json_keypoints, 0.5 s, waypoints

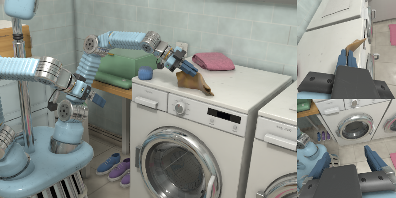R 470 -61 77, 0 77 -64, 100 0 0, 94. L 607 409 97, 77 37 -52, 5 -84 -54, 7. Camera 1328 -876 545, -56 75 -37, 80 61 3
{"right": {"points": [470.4, -153.1, 154.0, 413.4, -60.9, 77.2, 527.4, -60.6, 77.5]}, "left": {"points": [514.7, 364.3, 159.2, 607.6, 397.7, 89.5, 606.3, 420.6, 104.1]}}

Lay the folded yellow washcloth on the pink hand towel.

{"right": {"points": [470.7, -153.1, 153.9, 413.6, -61.0, 77.1, 527.6, -60.7, 77.4]}, "left": {"points": [510.3, 420.5, 202.7, 606.2, 423.2, 129.6, 604.5, 448.1, 132.6]}}
